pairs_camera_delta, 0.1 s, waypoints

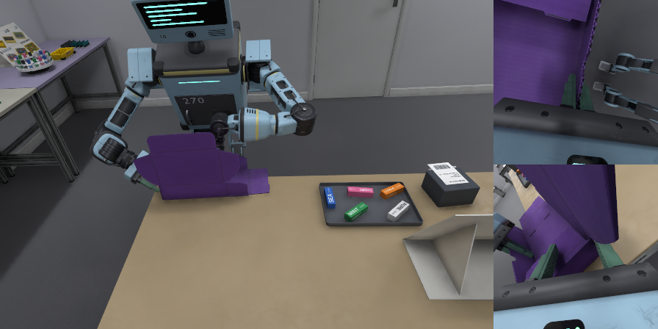R -308 62 1139, 83 54 10, -44 77 -46, 63. L -165 11 1273, -31 77 56, 0 -58 81, 3. Base. Camera 782, -6 -80 -60

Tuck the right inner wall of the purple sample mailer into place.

R: position x=+1 y=+7 z=+8 rotation rx=-3.2 ry=-0.7 rz=+17.7 grip=-1 | L: position x=-1 y=+1 z=+0 rotation rx=+0.1 ry=+1.4 rz=+0.9 grip=-3 | base forward=+0 left=-1 turn_left=+0.0
